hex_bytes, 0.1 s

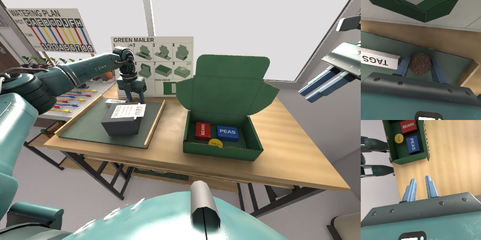R 361 177 296, -42 91 6, 15 0 99, 24. L -220 345 508, 0 100 0, 99 1 -13, 50. Base. Head 8 43. Camera 370, 0 68 73, 100 0 0

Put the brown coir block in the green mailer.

800800800800800800C718007FF7B3800800800A84800800800800800
